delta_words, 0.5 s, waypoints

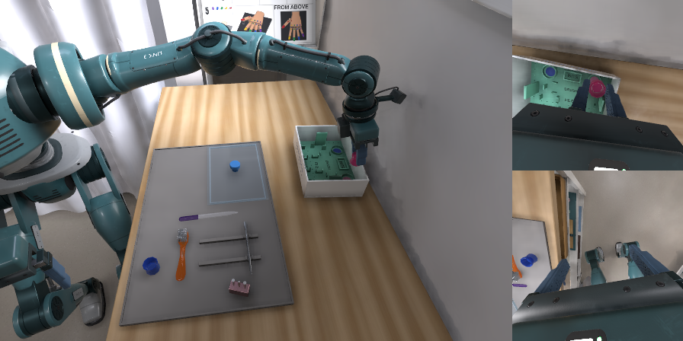R -373 472 170, 0 100 0, -89 0 -46, 110. L 251 460 502, 24 97 1, 3 0 -100, 28. Base. Camera 565, 1 72 70, 100 -1 0

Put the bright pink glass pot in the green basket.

R down 1 L left 2 down 11 away 1 tipaway 0 close 6 B500499501
